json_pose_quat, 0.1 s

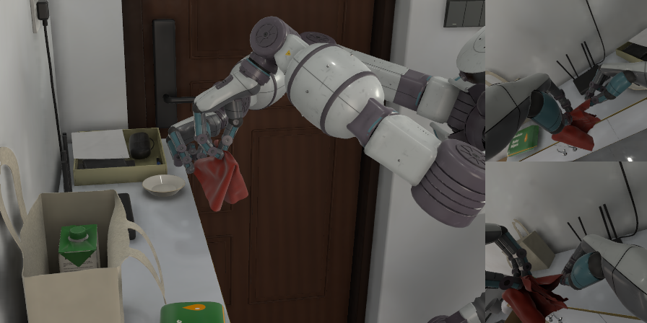R 883 25 1107, 0 89 -47, 100 0 0, 0, tips 22 49 154, 25 66 156, 9 56 78. L 842 97 1174, 0 0 -100, -100 -3 0, 0, tips 23 -48 151, 32 -65 154, 5 -57 152. Camera 1044 1404 1679, -18 -91 -37, -98 19 1
{"right": {"position": [0.883, 0.025, 1.107], "rotation": [0.367, -0.605, -0.606, -0.364], "gripper": 0.000, "thumb": [0.022, 0.049, 0.154], "index": [0.025, 0.066, 0.156], "middle": [0.009, 0.056, 0.078]}, "left": {"position": [0.842, 0.097, 1.174], "rotation": [0.000, 0.717, -0.697, -0.003], "gripper": 0.000, "thumb": [0.023, -0.048, 0.151], "index": [0.032, -0.065, 0.154], "middle": [0.005, -0.057, 0.152]}}

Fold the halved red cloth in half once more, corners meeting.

{"right": {"thumb": [0.023, 0.070, 0.146], "index": [0.028, 0.046, 0.148], "middle": [0.009, 0.055, 0.079]}, "left": {"thumb": [0.025, -0.074, 0.140], "index": [0.029, -0.047, 0.144], "middle": [0.007, -0.050, 0.148]}}
